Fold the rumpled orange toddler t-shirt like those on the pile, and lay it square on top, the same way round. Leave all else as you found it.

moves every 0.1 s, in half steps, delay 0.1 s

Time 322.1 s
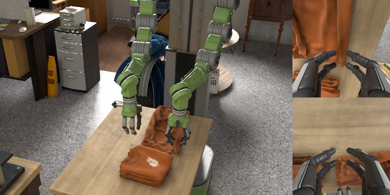C531 R486739579508600499532499595027t518479647i518521647m482521646r482479647e494673656 L537744564500600500598500480026t519521647i518479647m482479647r482521646e574673631

L503526498
L500522500
L499518503
L500512504
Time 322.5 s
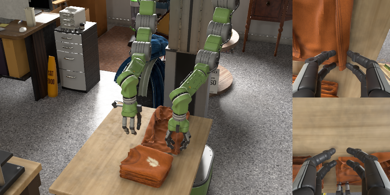C531 R486739579508600499532499595027t518479647i518521647m482521646r482479647e494673656 L537750563500600501598500480026t519521647i518479647m482479647r482521646e574673630

hold
L501500502
Lt500497500i500503500m500503500r500498500
L501500502t500496499i500506498m500507498r500494498
Lt500487495i500518493m500519493r500482493
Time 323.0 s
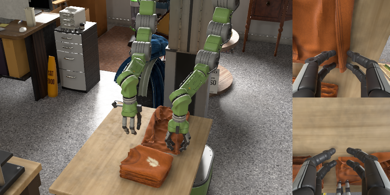C531 R486739579508600499533499595027t518479647i518521647m482521646r482479647e494673656 L537751564500600500598500480025t519520647i518480647m482480647r482520646e574674630

Lt500481492i500527488m500527487r500473488
Lt500482492i500525488m500525487r500475488
Lt500485493i500521489m500523488r500476488
Lt500483492i500522488m500525486r500475486
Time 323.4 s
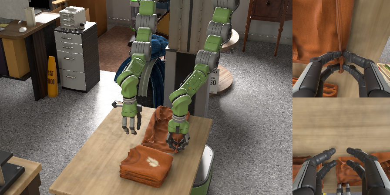C531 R486739579508600499533499595027t518479647i518521647m482521646r482479647e494673656 L537751564500600500598500480000t519509643i518494642m482492643r482508643e574674630

Lt500482491i500524486m500527485r500473485
Lt500481490i500525485m500528483r500472483
Li500526484r500471483
Lm500529483
hold
Lt500481490
L499494503
L498488504i500527484m500529482
L491482505500502500500t500480489r500470482
L486480508500504500500
